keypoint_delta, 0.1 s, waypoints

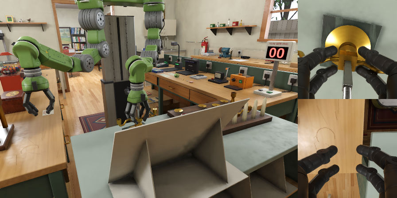R -461 291 712, 0 100 0, 89 0 45, 29, tips 18 -23 147, 18 22 147, -18 22 147, -18 -22 147. L -59 379 791, -1 100 -1, 74 1 67, 32, tips 19 24 147, 18 -24 147, -18 -24 147, -18 23 147. Base. Camera 1321, -1 33 94, 100 2 0

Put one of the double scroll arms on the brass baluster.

R500500500496500497504500501t500500499i500500500m500500500r500500500 L499492500497501497505501502t500499500i500499500m500502500r500501500 B500500500
